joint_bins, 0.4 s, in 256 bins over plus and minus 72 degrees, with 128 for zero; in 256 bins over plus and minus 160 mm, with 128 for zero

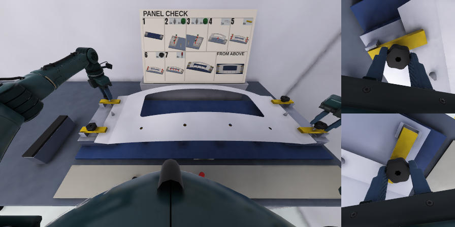R joints 65 77 -60 61 82 -92 -144, 413 -639 114, 0 -1 -100, -80 -60 0, 35. L joints 83 34 -78 45 81 -92 156, 616 347 114, 0 -1 -100, -57 -82 0, 35. Torso joints 362. Base. Head 0 46. Camera 110 0 495, 70 0 -72, 0 -100 0

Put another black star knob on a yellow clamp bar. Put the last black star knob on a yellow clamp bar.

127 127 128 126 128 130 127 0 127 127 128 125 128 129 126 0 128 128 128 128 128 128
